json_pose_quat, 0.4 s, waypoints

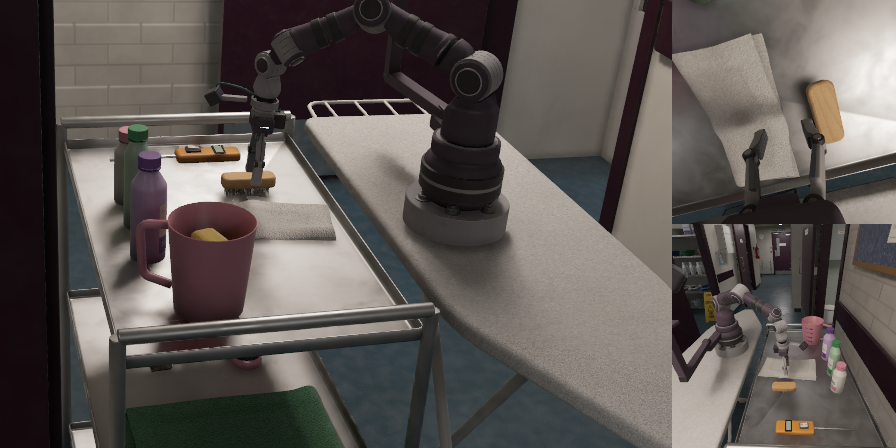R 295 -179 910, 9 0 -100, -8 -100 0, 45. Camera 759 1489 1677, -31 -84 -44, -95 30 9
{"arm": {"position": [0.295, -0.179, 0.910], "rotation": [0.000, -0.998, 0.039, -0.044], "gripper": 0.045}}

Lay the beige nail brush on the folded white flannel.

{"arm": {"position": [0.285, -0.231, 0.936], "rotation": [0.002, -0.997, 0.001, -0.082], "gripper": 0.071}}
